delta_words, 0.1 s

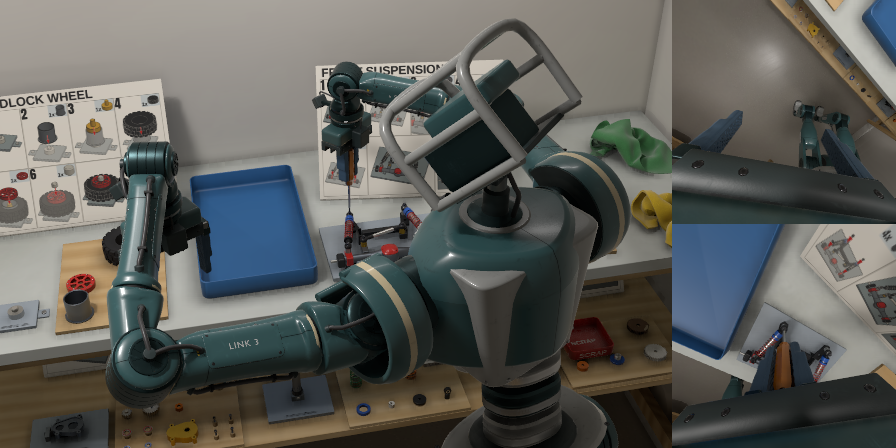R -12 1054 1667, 0 100 0, 60 0 80, 20. L -283 905 1139, 0 100 0, 79 0 62, 110. Base. Camera 1213, -2 58 81, 100 3 0

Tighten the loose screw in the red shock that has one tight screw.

R down 3 near 1 cw 17 close 5 L right 0 B500500500
